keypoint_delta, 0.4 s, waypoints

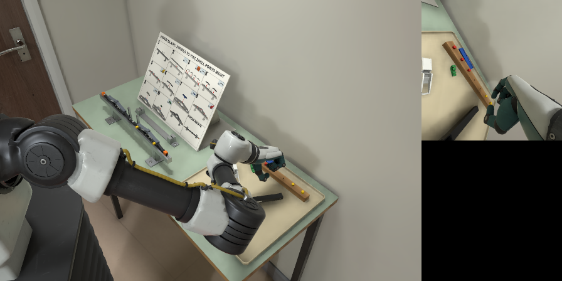R 186 825 728, 38 90 -20, 66 -11 75, 7, tips 18 31 106, 18 62 107, 6 43 74, -10 41 66, -21 38 59. Base. Camera 916, 0 68 73, 100 0 0

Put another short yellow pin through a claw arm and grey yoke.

R583498499432518526445521509t500499500i500500500m500500500r500500499l500500500 B500500500
